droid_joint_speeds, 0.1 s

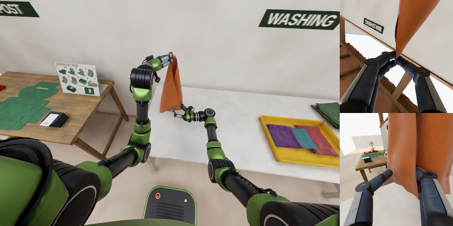R joints -5 22 69 90 -100 1, 634 54 238, 43 90 0, 90 -43 1, 15, tips 0 -17 145, 12 15 146, -12 15 147. L joints -8 29 127 -12 -75 -73, 692 95 571, 82 -57 0, 55 79 -26, 0, tips 0 6 146, 12 -5 148, -12 -5 148. Torso joints 642. Base. Head 8 52. Camera 109 11 861, 61 9 -79, 14 -99 0

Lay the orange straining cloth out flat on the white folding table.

[0.03, 0.07, -0.13, -0.01, -0.12, -0.05, 0.88, 0.000, 0.000, 0.000, 0.000, 0.000, 0.000, 0.000, 0.000, 0.000, 0.00, 0.00, 0.00, 0.00, 0.00, 0.00, 1.00, 0.000, 0.000, 0.000, 0.000, 0.000, 0.000, 0.000, 0.000, 0.000, 0.000, 0.000, 0.000, 0.00, 0.00, 0.00]
